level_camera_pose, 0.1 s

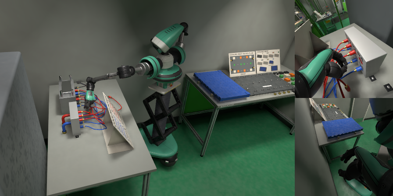R 240 953 2246, 9 87 48, 91 13 -40, 29, tips 15 25 124, 24 69 125, 6 68 125, -10 40 66, -21 39 59. L -428 1111 1456, -28 95 -16, -35 5 94, 0, tips 17 -46 120, 23 -58 124, 6 -55 122, -10 -42 56, -22 -42 51. Base. Camera 2093, 4 56 83, 100 -8 0
R560738812509587548591513460029t500500500i500500500m500500500r500500500l500500500 L393778614472595484465505594000t500500500i500500500m500500500r500500500l500500500 B500500500

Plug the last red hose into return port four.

Ri500501500 L398778615472595484465505593004t498508504i501500501m500500503r500502510l501503509
